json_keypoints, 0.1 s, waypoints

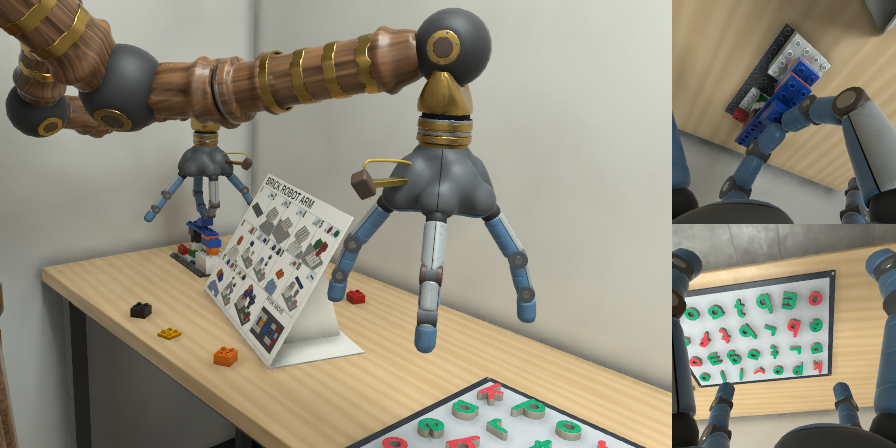R 630 26 269, 0 0 -100, 0 100 0, 195, tips 0 -110 179, 109 0 179, 0 109 179, -109 0 179. L 63 803 130, 0 0 -100, 63 -78 0, 3, tips 0 11 163, 132 0 168, 0 -11 163, -138 0 164. Base. Camera 635 -711 540, -16 96 -25, 98 17 5
{"right": {"points": [630.1, 26.1, 388.7, 630.6, -81.4, 268.6, 630.4, 134.0, 268.9], "thumb": [0.0, -109.6, 178.9], "index": [109.4, 0.0, 179.0], "middle": [0.0, 109.4, 179.0], "ring": [-109.4, 0.0, 179.0]}, "left": {"points": [62.6, 802.5, 250.3, 69.7, 794.3, 130.3, 55.6, 811.8, 130.3], "thumb": [0.0, 10.7, 162.6], "index": [132.2, 0.1, 167.7], "middle": [0.5, -11.4, 163.3], "ring": [-138.3, 0.0, 164.2]}, "base": [0.0, 0.0, 0.000]}

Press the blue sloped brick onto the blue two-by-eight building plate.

{"right": {"points": [630.6, 26.2, 388.8, 630.2, -81.6, 268.9, 630.3, 133.8, 268.6]}, "left": {"points": [63.2, 802.9, 250.2, 69.3, 795.2, 130.2, 56.5, 811.1, 130.3], "thumb": [0.0, 8.9, 161.1], "index": [132.0, 0.1, 167.9], "middle": [0.3, -8.3, 161.1], "ring": [-138.6, 0.0, 164.5]}, "base": [-0.1, -0.2, 0.000]}
